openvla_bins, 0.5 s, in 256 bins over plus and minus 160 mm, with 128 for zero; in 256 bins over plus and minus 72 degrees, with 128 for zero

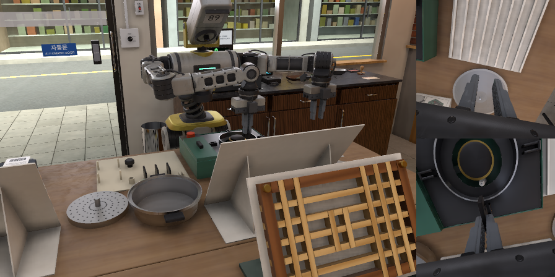R 141 -31 1228, 1 93 36, 95 -12 28, 5. L 414 -87 1292, 1 93 37, 95 -12 28, 24. Base. Camera 564, -1 -93 -36

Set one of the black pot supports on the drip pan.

130 143 135 128 128 128 11 128 128 128 128 128 128 55 128 128 128
